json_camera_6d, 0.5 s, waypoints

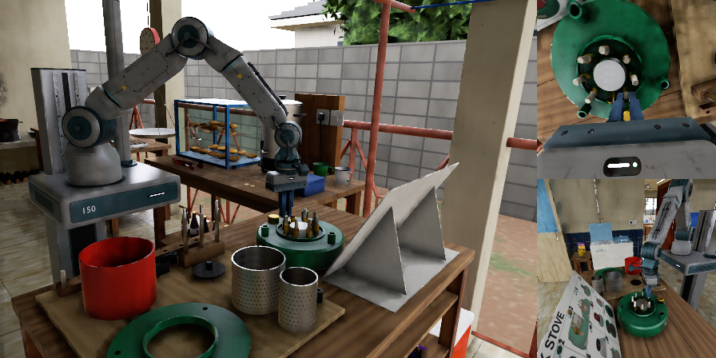R 48 96 1072, -2 97 26, -86 11 -50, 9. Camera 1279, 2 -97 -26
{"arm": {"position": [0.048, 0.096, 1.072], "rotation": [0.507, 0.231, -0.830, -0.861, 0.110, -0.496], "gripper": 0.009}}

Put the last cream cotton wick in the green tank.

{"arm": {"position": [0.048, 0.097, 1.073], "rotation": [0.507, 0.231, -0.831, -0.862, 0.110, -0.495], "gripper": 0.021}}
